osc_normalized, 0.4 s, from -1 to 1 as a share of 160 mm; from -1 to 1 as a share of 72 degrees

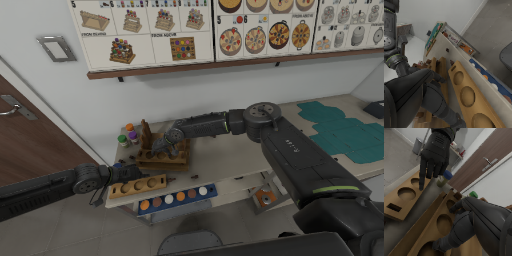R 485 104 66, 0 0 -100, 17 99 0, 43, tips 13 1 105, 13 77 106, 6 36 58, -8 34 52, -17 33 47. L 383 207 56, 26 3 -97, -22 97 -3, 60, tips 12 10 103, 12 -88 104, 5 -37 58, -8 -34 51, -18 -33 46. Base. Camera 134 -7 620, 68 -8 -73, -11 -99 0

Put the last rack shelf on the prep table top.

[-0.008, -0.022, 0.268, 0.000, 0.000, 0.000, 0.30, 0.000, 0.000, 0.000, 0.000, 0.000, 0.000, 0.000, 0.000, -0.011, 0.001, -0.001, -0.017, -0.005, 0.001, -0.018, 0.005, 0.000, 0.004, 0.000, 0.000, 0.000, -0.49, 0.000, 0.000, 0.000, 0.000, 0.000, 0.000, 0.000, 0.006, 0.028, 0.000, 0.002, 0.026, 0.000, 0.000, 0.000, 0.000, 0.000, 0.000]
